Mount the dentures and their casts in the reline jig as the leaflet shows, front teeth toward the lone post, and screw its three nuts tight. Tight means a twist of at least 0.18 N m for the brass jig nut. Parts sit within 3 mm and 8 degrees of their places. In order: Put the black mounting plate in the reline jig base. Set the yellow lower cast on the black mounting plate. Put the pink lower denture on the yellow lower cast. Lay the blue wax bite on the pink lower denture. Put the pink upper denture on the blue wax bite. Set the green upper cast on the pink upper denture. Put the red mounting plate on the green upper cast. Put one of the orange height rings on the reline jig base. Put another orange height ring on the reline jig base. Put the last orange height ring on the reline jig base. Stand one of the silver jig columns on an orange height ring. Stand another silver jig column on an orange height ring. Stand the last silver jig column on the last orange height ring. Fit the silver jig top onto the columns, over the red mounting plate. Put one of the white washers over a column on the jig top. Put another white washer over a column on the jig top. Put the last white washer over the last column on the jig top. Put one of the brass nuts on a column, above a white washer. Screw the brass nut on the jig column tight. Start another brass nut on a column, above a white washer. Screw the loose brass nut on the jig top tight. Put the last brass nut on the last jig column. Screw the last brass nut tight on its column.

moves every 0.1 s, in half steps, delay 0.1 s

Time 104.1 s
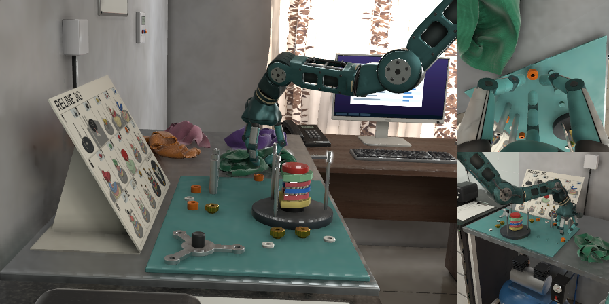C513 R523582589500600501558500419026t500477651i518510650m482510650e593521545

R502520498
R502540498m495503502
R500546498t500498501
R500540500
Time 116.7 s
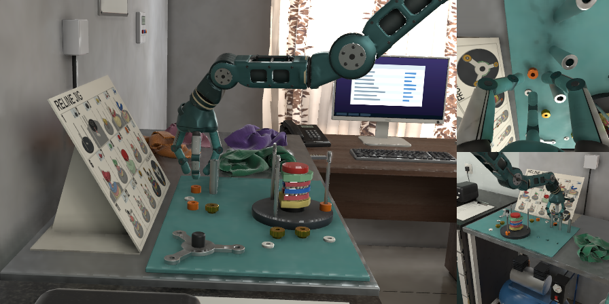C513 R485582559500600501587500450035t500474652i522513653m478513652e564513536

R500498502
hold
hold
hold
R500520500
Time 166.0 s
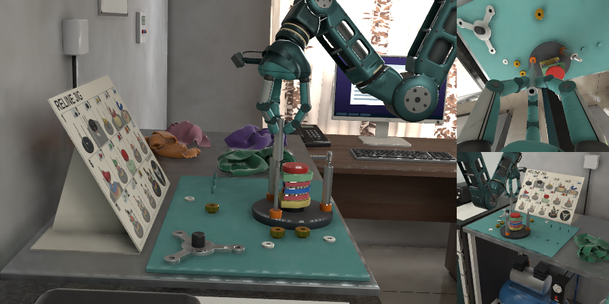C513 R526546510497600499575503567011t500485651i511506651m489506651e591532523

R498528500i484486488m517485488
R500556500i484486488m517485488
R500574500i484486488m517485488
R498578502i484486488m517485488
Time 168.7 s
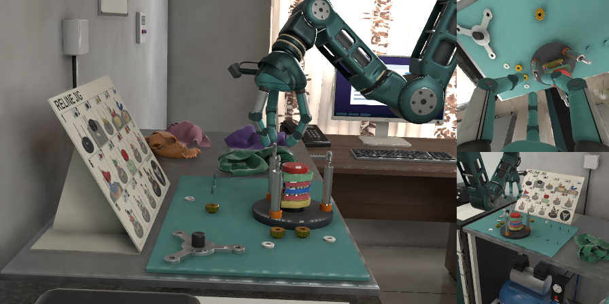C513 R523550508497600499578503563036t500474653i523513652m477513653e594533522

R431514435
R429532435500498498500
R431542435
R433544435500498500500
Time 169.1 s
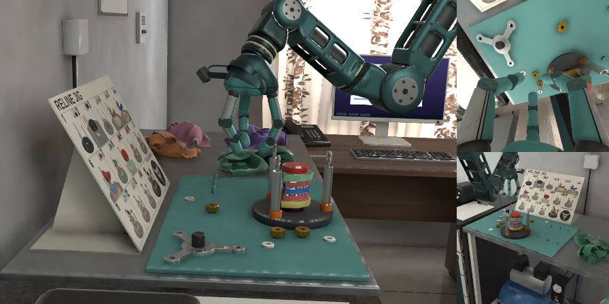C513 R509553494500600499577501564036t500474653i523513652m477513653e581527517

R433544437
R435548437500500502500
R445566447
R457580461
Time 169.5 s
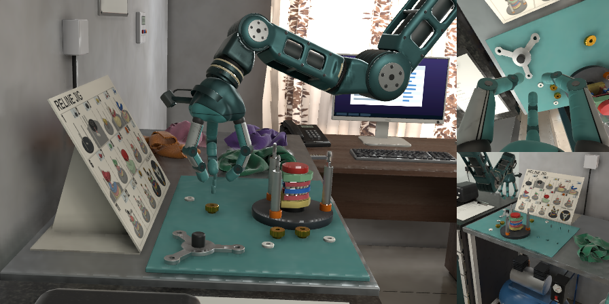C513 R495563481501600500576500564036t500474653i523513652m477513653e571520510

R472580474
R484566486500502502500
R496538496
R500514500
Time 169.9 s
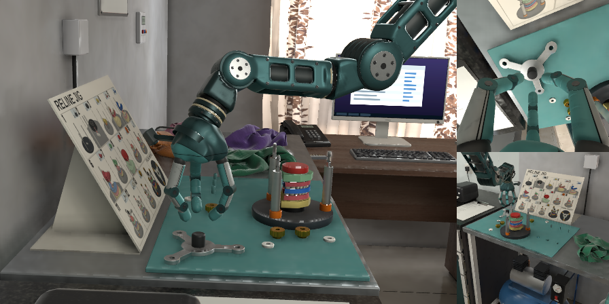C513 R490578476501600500577499564036t500474653i523513652m477513653e566515506

hold
hold
R500522500
R500542500500498500500
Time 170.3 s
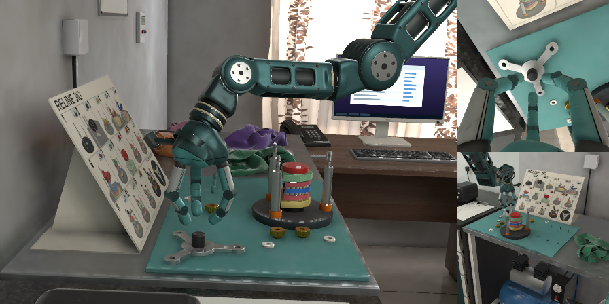C513 R490580476500600500577500564036t500474653i523513652m477513653e566515506

R500548500
R500540500
R500522500
R500506500
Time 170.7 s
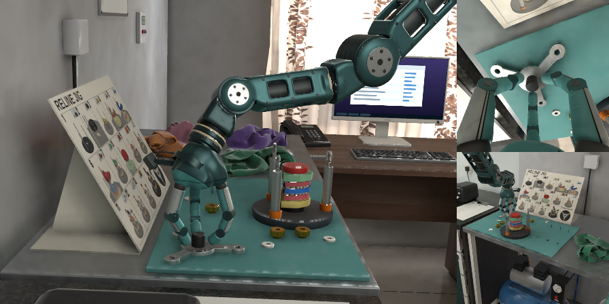C513 R490589476500600500576499564036t500474653i523513652m477513653e564514506

hold
hold
hold
Rt500503500i498499501m503498500
R500500500500502500500t500509500i494496501m508496500
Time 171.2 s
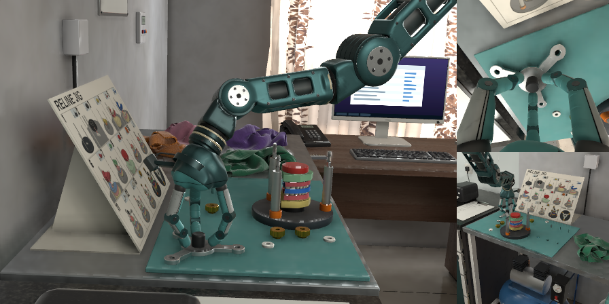C513 R490589476500600500576500564036t500474653i523513652m477513653e564513506

Rt500512500i490494500m510494500
Rt500504499i494497498m505497498
Rt500512494i484491491m516491491
Rt500521488i476486483m526485482
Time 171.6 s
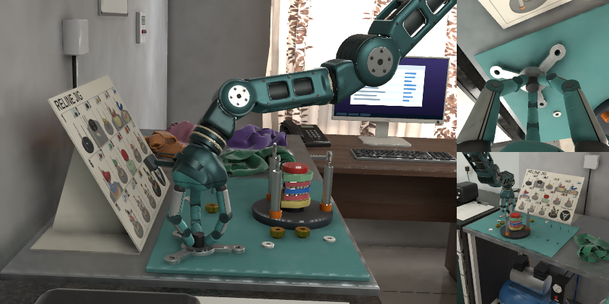C513 R490589476500600500577500564021t500482653i516509653m483510653e564514506

Rt500523488i475486483m527484482
R500492500t500518491i481489488m521487487
R504464506
R510434514498498500500
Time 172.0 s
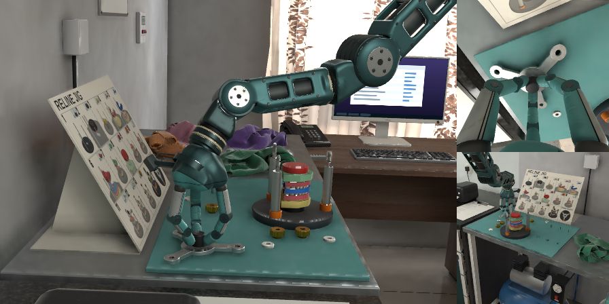C513 R490589476500600500577500564017t500483652i514508651m485509651e564514506

R522412526t500519490i480488487m523486485
R533406536500498500500t500521488i477486484m526485482
R543408543500498500500t500524486i474485482m528483480
R549414549500496498500t500525485i473484480m529482478
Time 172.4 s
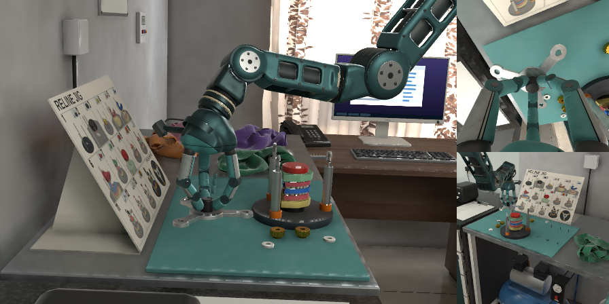C513 R494572480499600499576501565017t500483652i514508651m485509651e571520510

R555424557502496498500
R561436563502496498500
R567450569
R571462571502498498500
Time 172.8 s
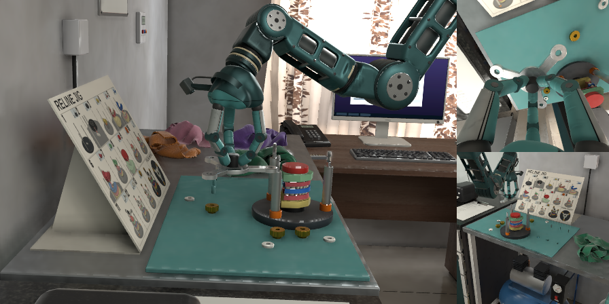C513 R506556492499600500574501567016t500483652i514508651m485509651e578526515

R573472577
R575480579
R575484579500502498500
R575486577500504498500
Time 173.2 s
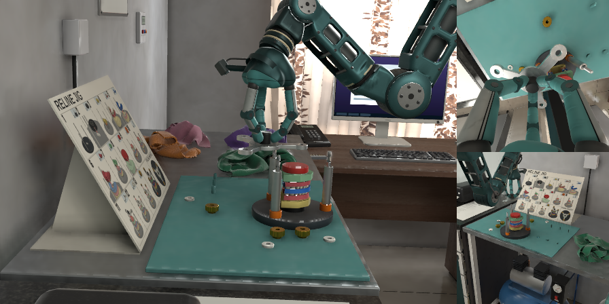C513 R521549508499600500574501567016t500483652i514508651m485509651e588531522

R565488567
R553490555502504498500i474484481m529482478
R528494532i474484481m529482478
Ri474484481m529482478
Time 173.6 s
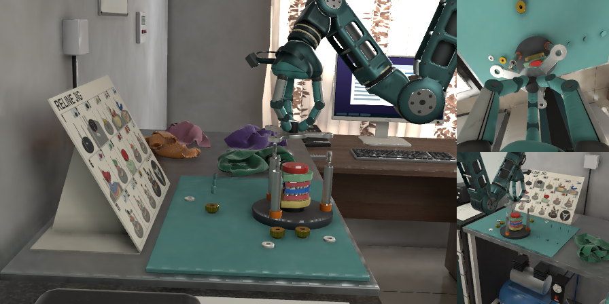C513 R535547523499600500576501565016t500483652i514508651m485509651e597534527

R500500500500500498500i474484481m529482478
Ri474484481m528482478
Ri474484481m528482478
R500502500i474484481m528482478
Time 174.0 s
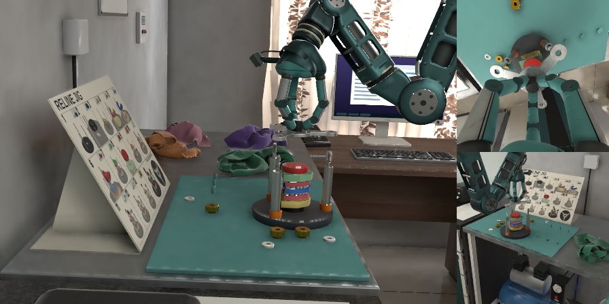C513 R536546524499600500576500565016t500483652i514508651m485508651e598534527

R500516498i474484481m528482478
R500534496i474484482m528482479
R500536496i474484482m528482479
R500528496i474484481m528481478
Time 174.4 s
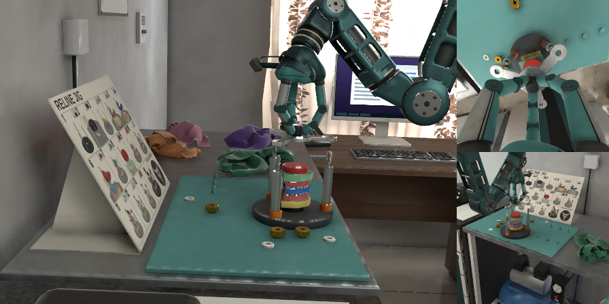C513 R536550523500600500576500565016t500483652i514508651m485508651e600534526

R500522498i474484481m528481478
R500518500i474484481m528481478
R500512500i474483481m528481478
Rt500525485i474483481m528481478
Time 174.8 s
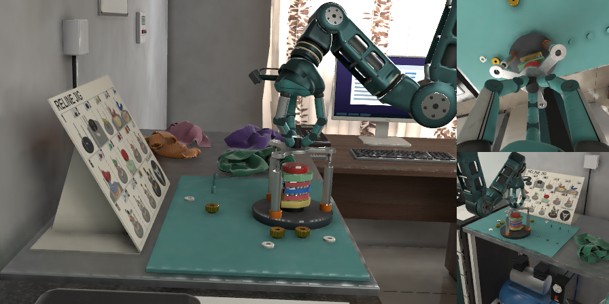C513 R536555523500600500576500565016t500483651i514508651m485509651e603535526

Ri474483481m528481478
Ri474483481m528481478
R500500500i474483481m528481478
R500514500i475483481m528481478
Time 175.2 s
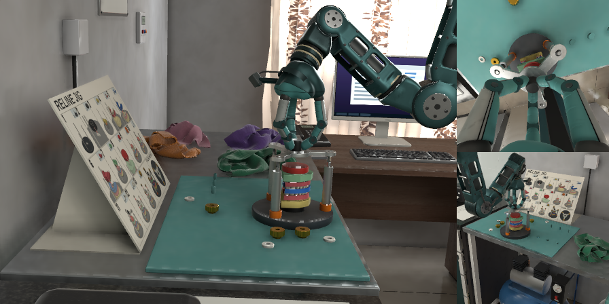C513 R536556523500600500576500565016t500483651i514508651m485509651e604535526

R500530500i475483481m528481478
R500528500i475483482m528481479
R500518500i475483482m528481479
R500508500i475483481m528481478
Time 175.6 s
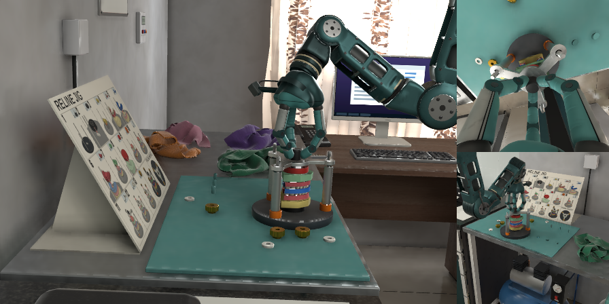C513 R536561523500600500576500565016t500483651i514508651m485509651e606536525

Ri475483481m528481478
Ri475483482m528481478
Ri475483482m528481479
Rt500519489i480487487m522485485
R500502500500502500500t500507497i493495497m508494496
Rt500499500i501500500m499500500
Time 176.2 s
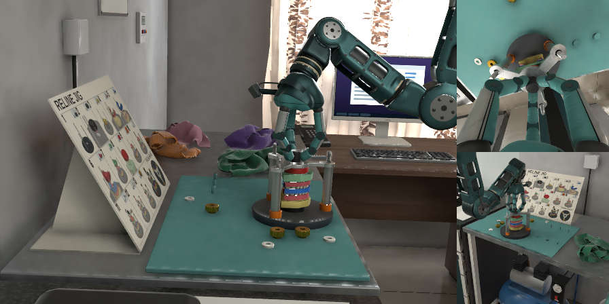C513 R536562523499600500576500565017t500483651i514508651m485509651e607536525

Rt500499500
Rt500499500i501501500m499501500
Rt500498500i502501500m498501500
R500496500t500496500i504502500m496502500
R500476500500496500500t500494500i505503500m495503500
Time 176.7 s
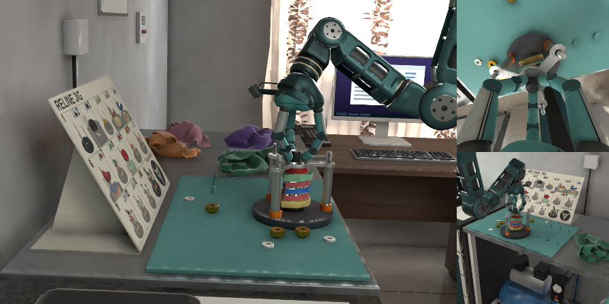C513 R536562523500600500577500564022t500480652i516509651m483510652e607536525

R500456498500494500500t500496500
R504448486500516500500i503502501
R510450472500542500500
R514474468500554500500m500500501
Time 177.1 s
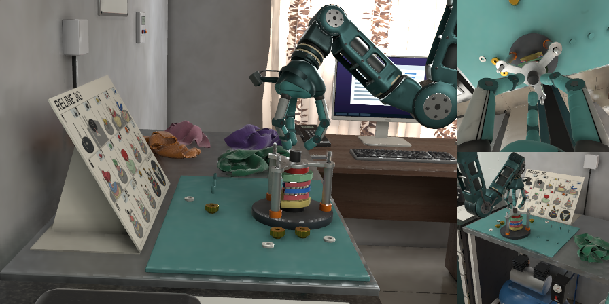C513 R537555522499600500578500562033t500475652i521512652m478513652e604535525

R514498470500550500500
R508506482500530500500
R502502494500510500500
hold
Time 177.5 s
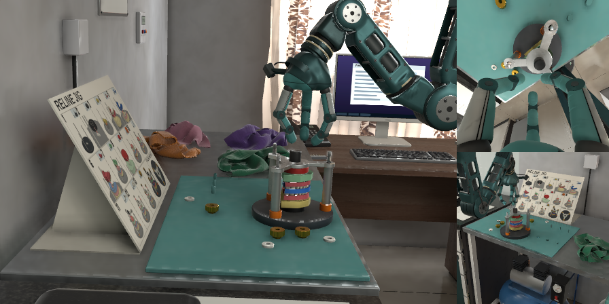C513 R539552516499600500594501533033t500475652i522513652m478513653e607536523

R498500502
hold
hold
Rt500496501i503502501m497502500
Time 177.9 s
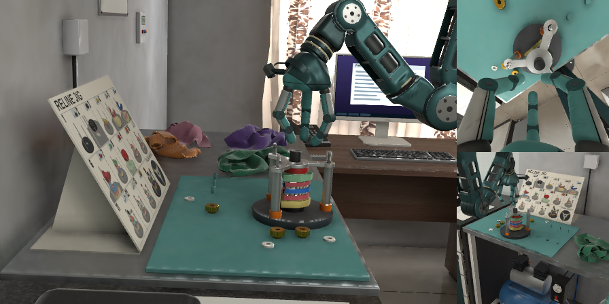C513 R539552516499600500594500533033t500475652i522513652m478513653e607536523

Rt500482505i515509504m485509504
Rt500466505i533519504m467519504
Rt500451500i544525500m458524500
Rt500458496i538522496m462522496
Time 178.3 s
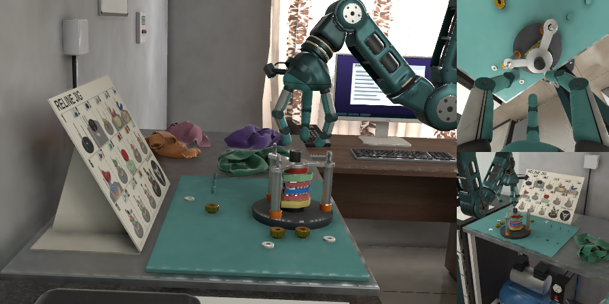C513 R539552516499600500594500533065t500458657i535520656m465520657e607536523

hold
Rt500489497
Rt500496499
hold
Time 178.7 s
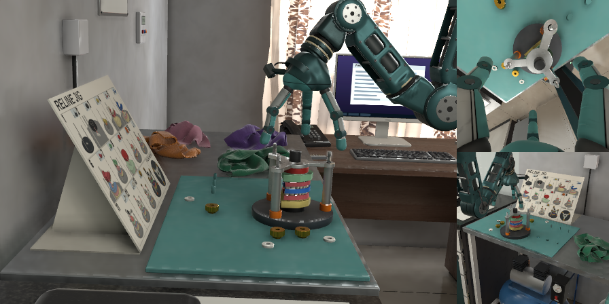C513 R539552516499600500594500533148t500417653i572541653m428542653e607536523

hold
hold
R502468500500476500500t500509500i495497500m505497500
R502436498500452502500t500513500i490494500m510494500
